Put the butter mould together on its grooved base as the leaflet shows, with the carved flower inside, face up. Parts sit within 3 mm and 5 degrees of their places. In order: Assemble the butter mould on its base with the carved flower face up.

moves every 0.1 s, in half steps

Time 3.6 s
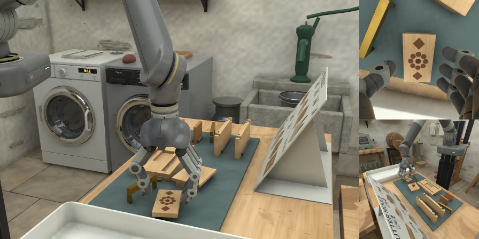C519 R492611448502600499599498489071t500450676i530544678m500544678r470544678e452464496

Rt500501500i500503500m500503500r500503500
hold
hold
R500514500
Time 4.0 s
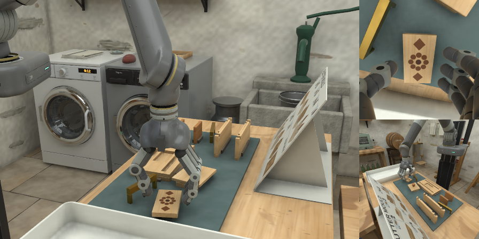C519 R493611448503600499599497490072t500451676i530547678m500547678r470547678e452464496

R500526500e512518495
R500528500e512520495
R500524500e508516494
R500514500e505508495
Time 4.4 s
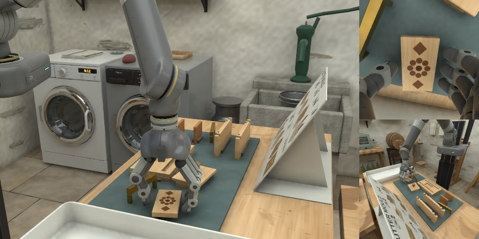C519 R492617448502600499599498490072t500451676i530547678m500547678r470547678e454468495

Re501502498
hold
hold
Rt500504500i500496500m500496500r500496500
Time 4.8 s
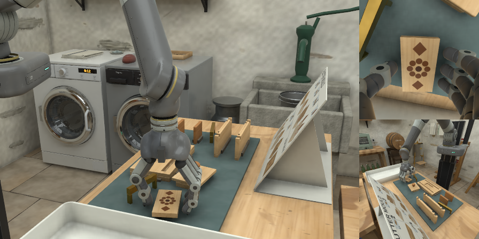C519 R492617448503600499599497490072t500451676i530547678m500547678r470547678e454468495

R500500500502500501500t500505500i500495500m500495500r500495500
hold
Rt500505500i500495500m500495500r500495500
Rt500505500i500495500m500495500r500495500
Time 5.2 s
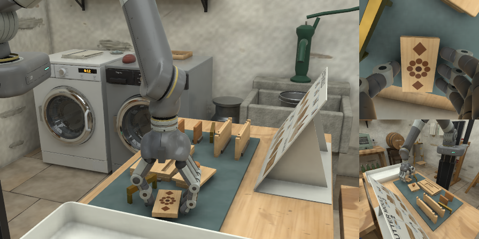C519 R493617448502600500599498490062t500456676i530541678m500541678r470541678e454469494

Rt500505500i500495500m500495500r500495500
Rt500505500i500495500m500495500r500495500
Rt500505500i500495500m500495500r500495500
Rt500501500i500499500m500499500r500499500
Rt500505499i500498500m500498500r500498500
Rt500511498i500496499m500496499r500496499
Rt500515496i500493498m500493498r500493498
R500496500t500514497
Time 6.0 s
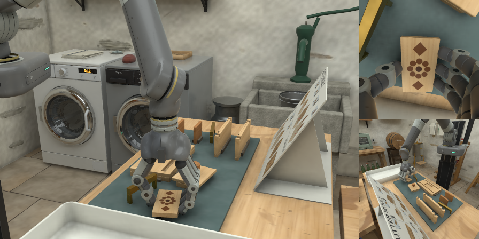C519 R492617448502600500599498490053t500460676i530537678m500537678r470537678e454469494

R499482502t500514497i500492499m500492499r500492499
R498464506i500492499m500492499r500492499
R498446524500502500500
R495440548500506500500
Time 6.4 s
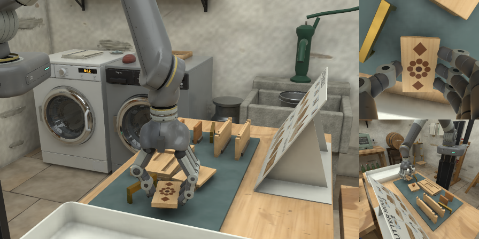C519 R492610450503600500599498489053t500461676i530537678m500537678r470537678e451463498

R494458575500510500500e478462567
R493482595500510500500
R493496604499510502500
R493498604499512502500
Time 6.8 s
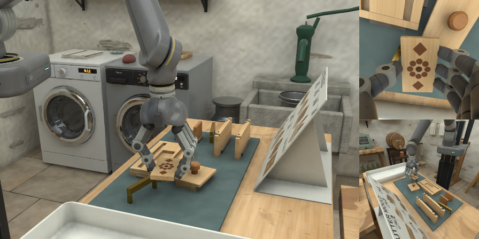C519 R491604470503600500598497481053t500461676i530537678m500537678r470537678e446456512

R493500604500512500500
R492500606502512501500
R493500604501512502500
R491500603499512502500e480498575
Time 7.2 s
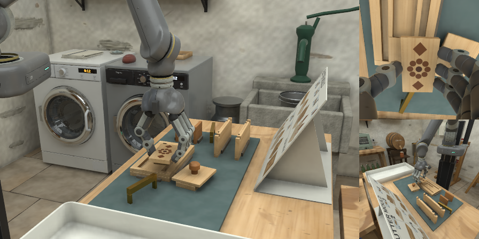C519 R489604493502600500596498472053t500461676i530537678m500537678r470537678e442454527

R493506597500510500500e481502570
R492514583500508500500
R497524549
R499530520502502501500
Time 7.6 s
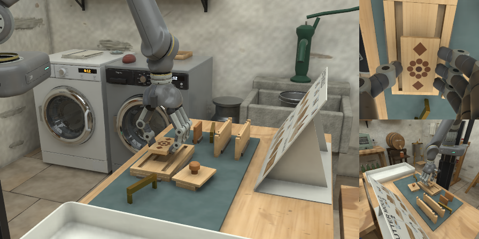C519 R488607511502600499594497466053t500461676i530537678m500537678r470537678e440455540

R501520504
hold
hold
hold
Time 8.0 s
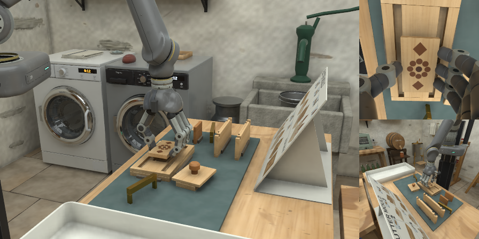C519 R488610511502600499594498465053t500461676i530537678m500537678r470537678e442457539

R498502499501500498500
R496504499
R496504499
R500504500
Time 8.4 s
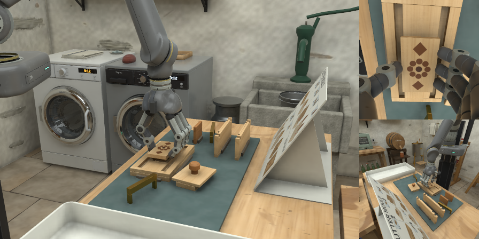C519 R488610511503600500594497465053t500461676i530537678m500537678r470537678e442457538

R500504500
R500504500
R500506500
R500508500
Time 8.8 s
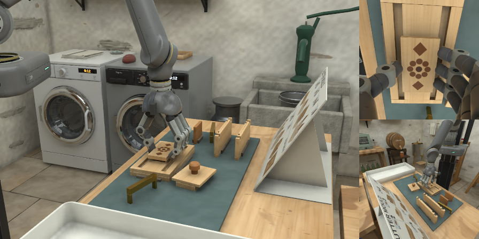C519 R488611511503600500594497465053t500461676i530537678m500537678r470537678e443457538

hold
R500502500
hold
hold
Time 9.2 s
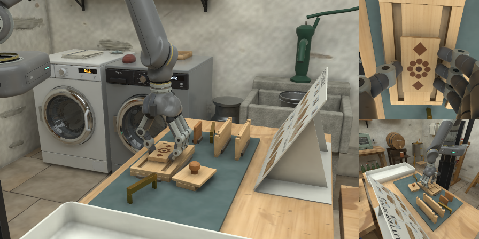C519 R488612511503600500594497465053t500461676i530537678m500537678r470537678e443458538

Rt500510498i500494499m500494499r500494499
Rt500504500i500498500m500498500r500498500
Rt500499500i500501500m500501500r500501500
Rt500498500i500502500m500502500r500502500
Rt500497500i500503500m500503500r500503500
Rt500496500i500504500m500504500r500504500
Rt500491500i500508500m500508500r500508500
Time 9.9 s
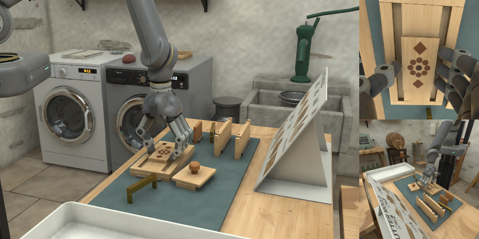C519 R488612511503600500594497465059t500458676i530540678m500540678r470540678e443458538

hold
Rt500492500
Rt500497500
hold
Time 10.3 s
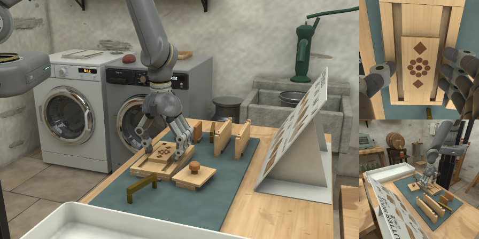C519 R488612511503600500594497465073t500450676i530546678m500546678r470547678e443458538

R500490500t500501500
R500480500
R500476500
R500480500
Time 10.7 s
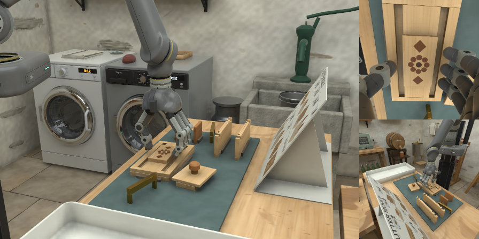C519 R488609511503600500594497465073t500450676i530547678m500547678r470547678e441456538

R500488500
hold
hold
hold
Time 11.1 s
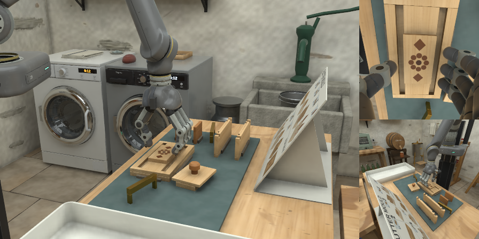C519 R488607511503600500594497465073t500450676i530547678m500547678r470547678e440455539

R502482501t500508500i500491500m500492500r500492500
R508464502t500512500i500488500m500488500r500488500
R528452512t500512500i500488500m500488500r500488500
R554452523499500498500t500512500i500487500m500488500r500488500
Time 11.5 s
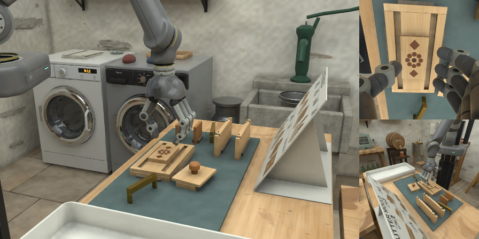C519 R492599513504600500594497465052t500460676i530536678m500536678r470536678e436452540

R578468533t500512500i500487500m500487500r500487500
R591490539t500512500i500494500m500494500r500494500e523542537
R597500540498500499500t500506500i500494500m500494500r500494500
R599502541499500498500t500505500m500497500r500497500
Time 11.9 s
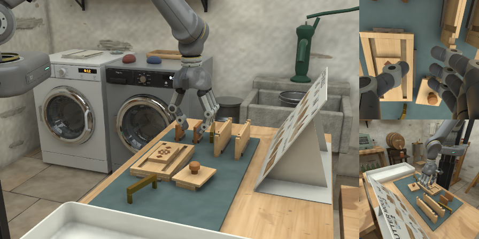C519 R513596522504600498594496465032t500471676i530526678m500527678r470527678e440460548

R597500540t500503499i500496499m500496499r500496499
R595500540t500502500i500499500m500498500r500498500
R597500540499500496500
R597500540t500501500
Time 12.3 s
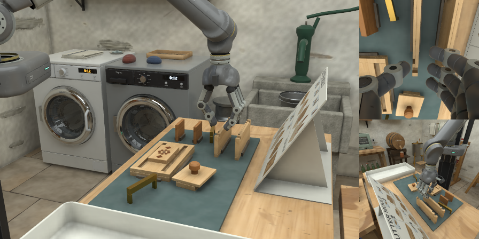C519 R534596531505600497594495465028t500473676i530524678m500524678r470524678e448473550

R591500539
R582502532501500496500
R558508524
R534512513
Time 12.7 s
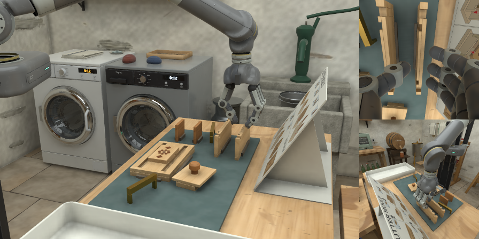C519 R550598537506600497594494465027t500473676i530524678m500524678r470524678e456487549

R515508506
R504504501
hold
hold
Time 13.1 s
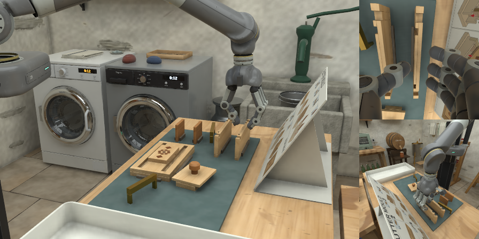C519 R551598538506600498594493465027t500473676i530524678m500524678r470524678e457489548

hold
hold
R500514500
R499530498e502518507
R499538498
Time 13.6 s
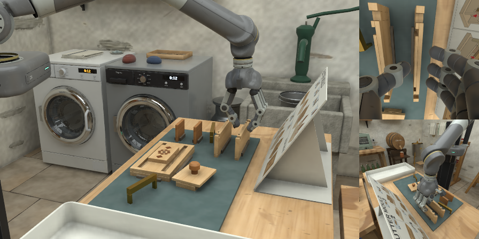C519 R551602537507600498594493465027t500473676i530524678m500524678r470524678e458491549

R498532499
R500518500
hold
hold
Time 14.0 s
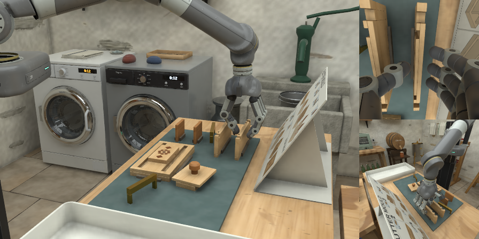C519 R551606537507600498594493465027t500473676i530524678m500524678r470524678e458493549

hold
Rt500505500i500494500m500494500r500494500
hold
Ri500494500m500494500r500494500
Rt500505500i500494499m500494499r500494499
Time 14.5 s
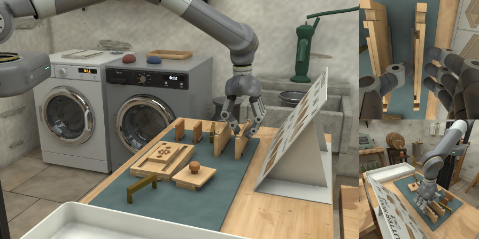C519 R551606538507600498594493465018t500478676i530519678m500519678r470519678e458493549

Rt500505500i500494500m500494500r500494500
Rt500505500i500494500m500494500r500494500
Rt500505500i500495500m500495500r500495500
Rt500499500i500494500m500498500r500499500
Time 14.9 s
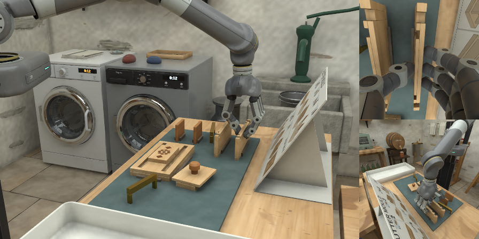C519 R551606537507600498594493465009t500481676i530514679m500514679r470514679e458493549

Rt500504498i500498499m500498499r500498499
Rt500511495i500495497m500494497r500494497
Rt500519492i500492496m500491496r500491496
Rt500520491i500491496m500491496r500490496
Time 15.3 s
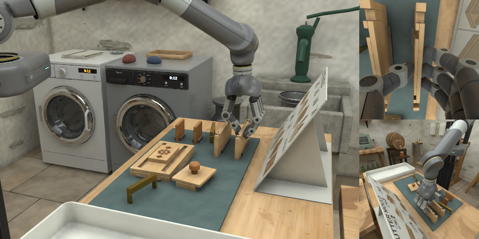C519 R551606537507600498594493465007t500482675i530512678m500512678r470512678e458493549

R500488500t500519492
R500472500m500491496
R498450499
R496428499500502500500
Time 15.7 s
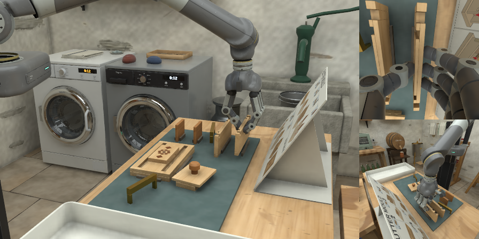C519 R551601537507600498594493465006t500483675i530512678m500512678r470512678e457489549

R486422496500518500500
R470432490502540501500
R456450486504554501500
R449472482505562503500e468468527
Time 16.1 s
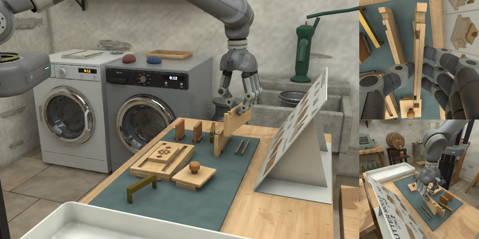C519 R545586536507600498581493442006t500483675i530512678m500512678r470512678e450478552

R447488482505566503500
R448496484503566503500
R448498484503566503500
R447500482503566503500
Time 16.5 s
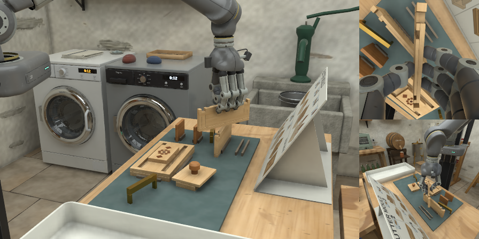C519 R533584532504600499542497409006t500483675i530512678m500512678r470512678e444473558

R447500482503564503500
R448500484503564505500e475500531
R446500484501566504500
R446500484501566504500
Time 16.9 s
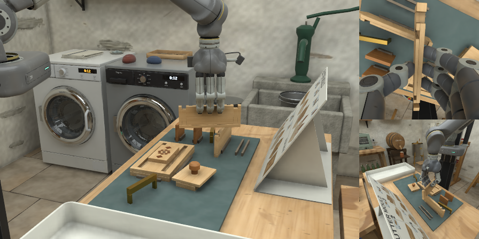C519 R521584528502600500491500400006t500483675i530512678m500512678r470512678e438472565

R446498484501566504500
R449498482501564504500
R449500482501564504500
R447500482501566504500
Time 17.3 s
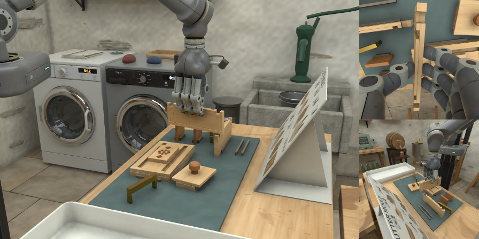C519 R509584524500600501443500418006t500483675i530512678m500512678r470512678e433472570

R447500482499566504500
R446500484499566504500e482520530
R448500484498564506500e482522530
R448500484498564506500e485520527
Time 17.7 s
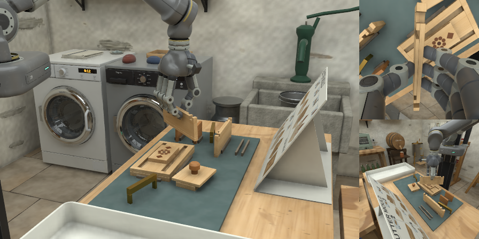C519 R497584521498600501410498456006t500483675i530512678m500512678r470512678e428475577

R447500482498566506500e485520525
R447502482499566504500e486522523
R449510482498564506500
R450520485498562506500
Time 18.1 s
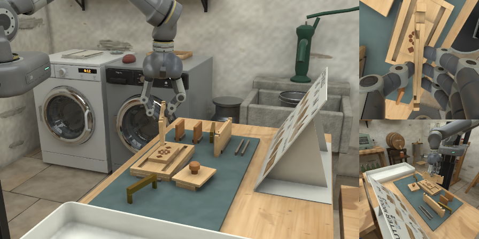C519 R485585517495600502400495506006t500483675i530512678m500512678r470512678e425480582

R459536485497552505500
R472550490497534503500
R486552496499516502500
R494544498
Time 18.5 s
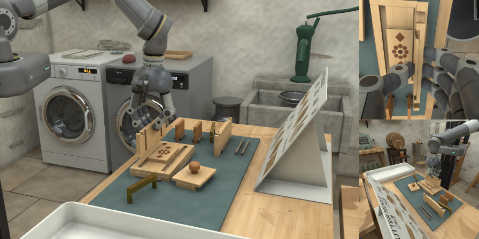C519 R478595515493600502406493534006t500483675i530512678m500512678r470512678e427490586

R498528499500500500500
hold
hold
hold
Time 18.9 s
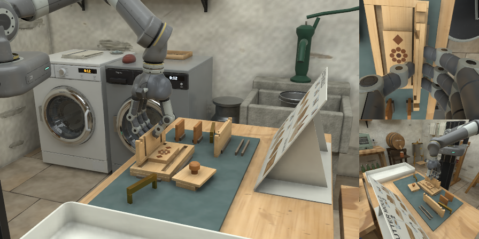C519 R478599515493600502406493534006t500483675i530512678m500512678r470512678e428492586

hold
R504502499
R507506498
R505506497501500502500
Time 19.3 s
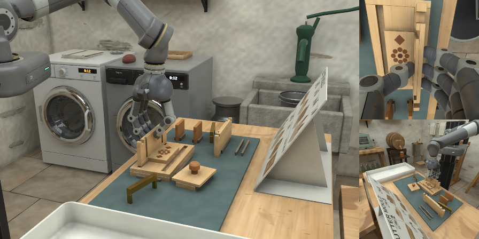C519 R479600515493600503406493534006t500483675i530512678m500512678r470512678e428493586

hold
R500502500500500500500
R499504502
R500506500
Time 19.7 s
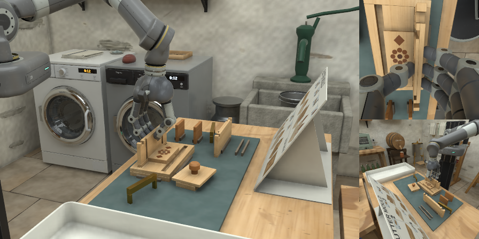C519 R479601515493600503406492534006t500483675i530512678m500512678r470512678e429493585

R501506498
hold
hold
hold
R500506500
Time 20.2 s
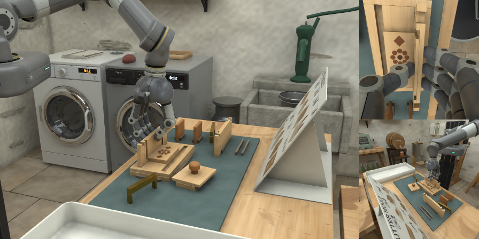C519 R479601515493600503406492534006t500483675i530512678m500512678r470512678e430494585

R500510500499500498500
R500508500
hold
hold
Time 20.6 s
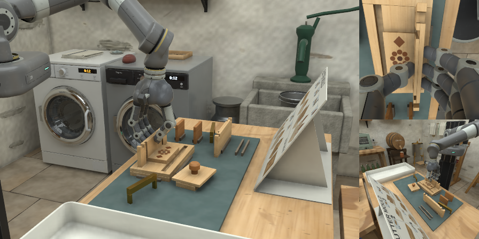C519 R479603515494600502406493534006t500483675i530512678m500512678r470512678e429495586

Rt500509496i500495498m500495498r500495498
Rt500501500i500499500m500499500r500499500
Rt500498500i500501500m500501500r500502500
Rt500497500i500503500m500503500r500503500
Rt500497500i500504500m500504500r500504500
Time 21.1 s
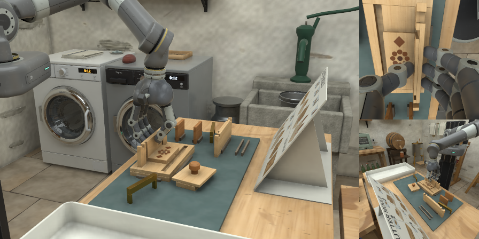C519 R479603515494600502406493534011t500480676i530514678m500514678r470515678e429495586

Rt500492500i500511500m500510500r500509500
Ri500509500r500509500
Rt500496500
hold
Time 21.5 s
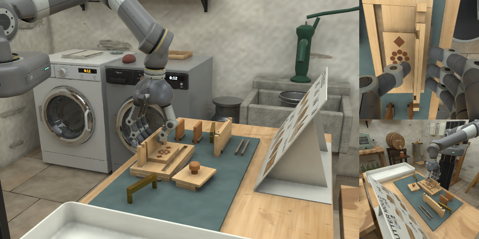C519 R479603515494600502406493534026t500474676i530524678m500524678r470524678e429495586

hold
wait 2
R500482500
R501464502500496500500
R512460507501478498500
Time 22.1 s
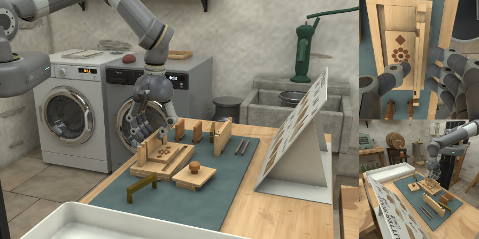C519 R480599515494600502406493533027t500474676i530524678m500524678r470524678e428492586

R525468513502458499500
R537482518502442499500
R542494520503434497500e506478487
R542500522503434497500
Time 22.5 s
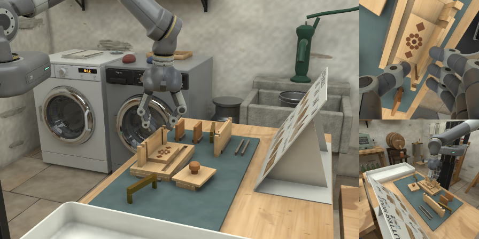C519 R487594519495600502400495492027t500474676i530524678m500524678r470524678e428485583

R542500522501434496500
R542500522502432494500
R542498522502432494500
R542498522501434496500
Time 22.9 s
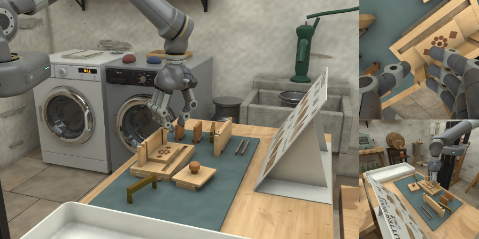C519 R496594523497600501418498443027t500474676i530524678m500524678r470524678e430480579

R542500522501434496500
R542500522501434496500
R542498522499434496500e513490483
R541500523499434496500e510492484
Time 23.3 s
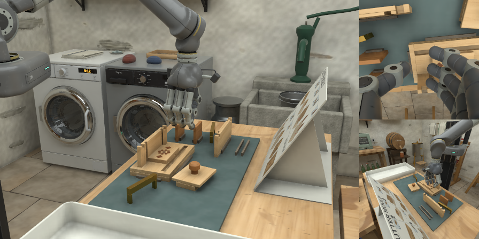C519 R506594528499600500457500409027t500474676i530524678m500524678r470524678e433477574

R542500522499432496500e514492479
R542498522499432498500
R542498520499434498500
R542500522499434498500
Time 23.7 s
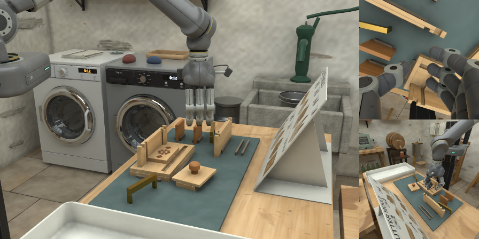C519 R515594533501600499509499400027t500474676i530524678m500524678r470524678e437475569

R542500522499434498500
R542500522497434497500
R542500522497432497500
R540500521497432497500e517502482
